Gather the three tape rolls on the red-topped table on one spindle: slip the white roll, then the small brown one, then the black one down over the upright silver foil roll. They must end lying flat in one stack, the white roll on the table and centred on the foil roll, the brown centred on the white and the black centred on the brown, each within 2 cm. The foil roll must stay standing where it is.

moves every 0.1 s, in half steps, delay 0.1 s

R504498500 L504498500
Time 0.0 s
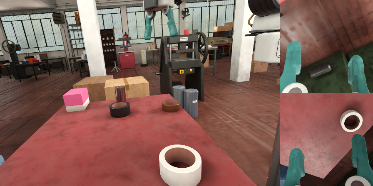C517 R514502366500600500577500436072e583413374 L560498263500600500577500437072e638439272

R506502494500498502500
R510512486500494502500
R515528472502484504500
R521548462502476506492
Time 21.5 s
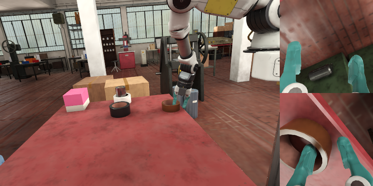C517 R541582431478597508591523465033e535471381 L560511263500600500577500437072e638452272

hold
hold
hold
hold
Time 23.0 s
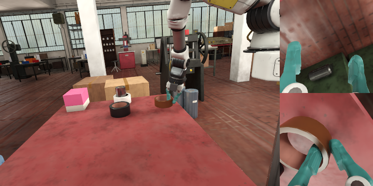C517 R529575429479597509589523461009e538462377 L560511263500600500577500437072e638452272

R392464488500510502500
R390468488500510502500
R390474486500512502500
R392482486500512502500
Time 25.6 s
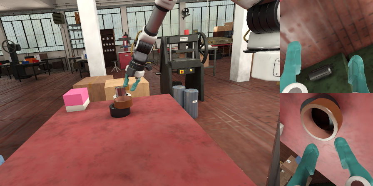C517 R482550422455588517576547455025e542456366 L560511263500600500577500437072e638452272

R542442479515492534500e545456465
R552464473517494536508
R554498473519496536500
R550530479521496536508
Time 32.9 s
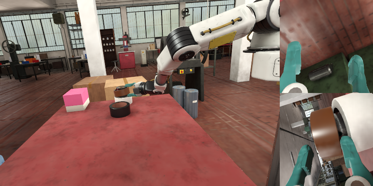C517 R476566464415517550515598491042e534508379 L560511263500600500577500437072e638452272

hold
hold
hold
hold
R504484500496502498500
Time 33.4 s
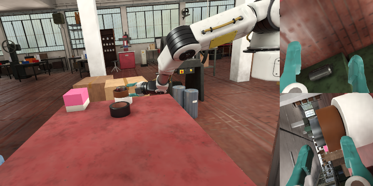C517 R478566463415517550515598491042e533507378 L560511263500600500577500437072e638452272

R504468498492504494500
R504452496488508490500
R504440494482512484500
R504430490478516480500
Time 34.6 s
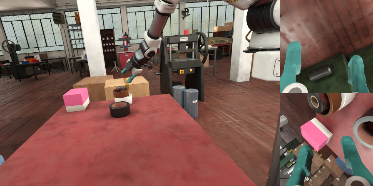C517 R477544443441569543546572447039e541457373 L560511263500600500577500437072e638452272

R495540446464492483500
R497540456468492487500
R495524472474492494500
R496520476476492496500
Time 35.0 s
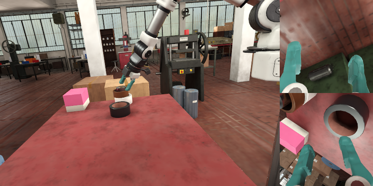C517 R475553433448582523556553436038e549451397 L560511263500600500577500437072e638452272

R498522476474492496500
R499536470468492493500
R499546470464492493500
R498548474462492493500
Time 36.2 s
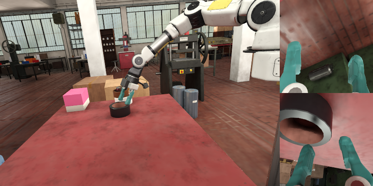C517 R474569423456589485565519427038e563480432 L560511263500600500577500437072e638452272

R502532500
R502540500
R502540500
R504532500
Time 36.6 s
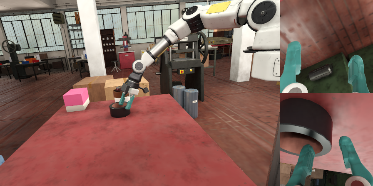C517 R474576423456589484565519427038e561484432 L560511263500600500577500437072e638452272

R504516500
hold
R502498500
R504498500500500500462
hold
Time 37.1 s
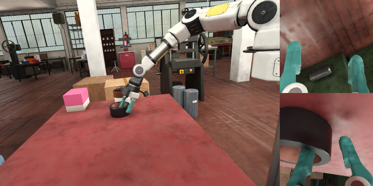C517 R474579423456589485565519427038e560487431 L560511263500600500577500437072e638452272

hold
hold
hold
hold
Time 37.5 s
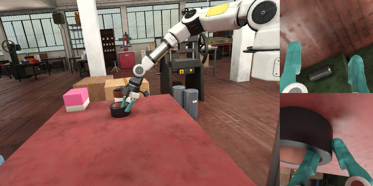C517 R474579423456589484565519427016e560487431 L560511263500600500577500437072e638452272

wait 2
R502484500
R502468502500504500500
R500442508500510500500
R500422514500514502500
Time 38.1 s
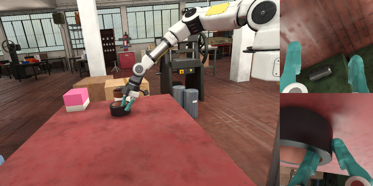C517 R474577423456589485565519426016e561485431 L560511263500600500577500437072e638452272

R500404526500518502500
R497398538500522500500e522444498
R493402558500524500500
R491416576500524500500
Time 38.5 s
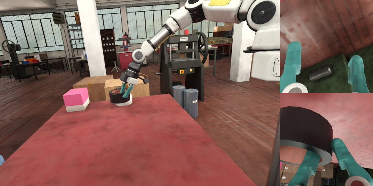C517 R473560428455589490555519419016e564472431 L560511263500600500577500437072e638452272

R488440594500524502500
R488466602500524502500
R490494598500520500500
R492508588502516500500
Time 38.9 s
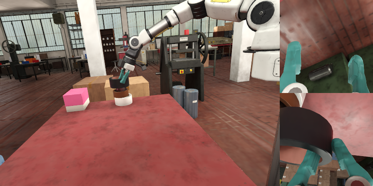C517 R471548445454589497541519411016e566471431 L560511263500600500577500437072e638452272

R495514562502512502500
R497512542
R500504520
hold
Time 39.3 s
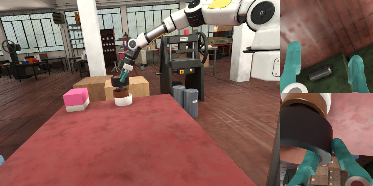C517 R469550459453589501533519408016e563479432 L560511263500600500577500437072e638452272

hold
R504498500
hold
R502502500
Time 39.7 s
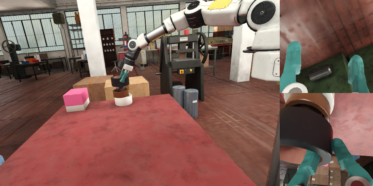C517 R469551460453588502533519408016e563479432 L560511263500600500577500437072e638452272

R502510502
R502520502
R502526500
R502526500
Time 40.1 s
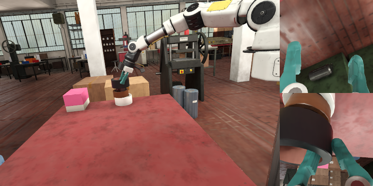C517 R469554460453588501533519408016e562481432 L560511263500600500577500437072e638452272

R504522500
R504518498500500500514
hold
hold
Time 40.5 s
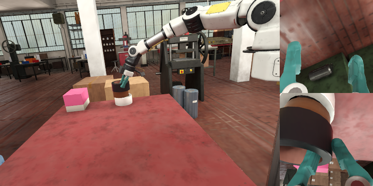C517 R468558460453588501533519408016e561484432 L560511263500600500577500437072e638452272

hold
hold
hold
hold
hold
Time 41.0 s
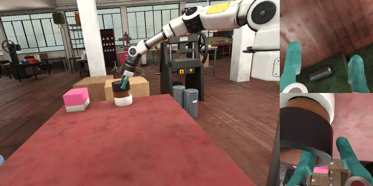C517 R468559460453589501533519408030e561485431 L560511263500600500577500437072e638452272

hold
R504488498
R506474496500500500521
R514456492
R522442484500500500540
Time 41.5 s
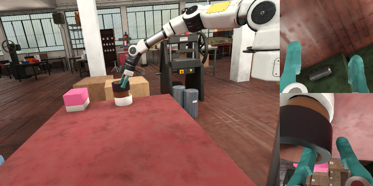C517 R469557460454589502533519408030e562483432 L560511263500600500577500437072e638452272

R538430477500500500540e544434509
R551426469500500500528
R555434469
R549448471
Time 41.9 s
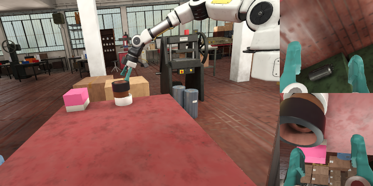C517 R475545456453588502533520408070e570469433 L560511263500600500577500437072e638452272

R538466477
R526478484
R514488492
hold
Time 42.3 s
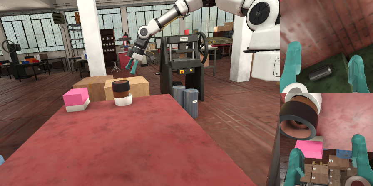C517 R483537451453588502533520408072e577459431 L560511263500600500577500437072e638452272

hold
hold
hold
hold
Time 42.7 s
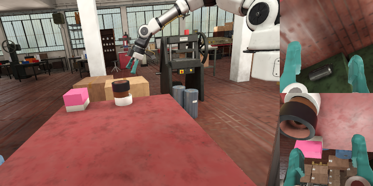C517 R483536451454589502533519408072e577459431 L560511263500600500577500437072e638452272

hold
hold
hold
hold
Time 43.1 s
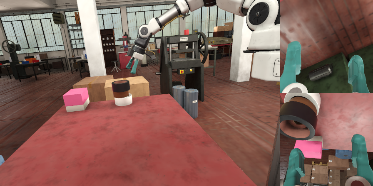C517 R483536451454589502533519408072e577459431 L560511263500600500577500437072e638452272

done
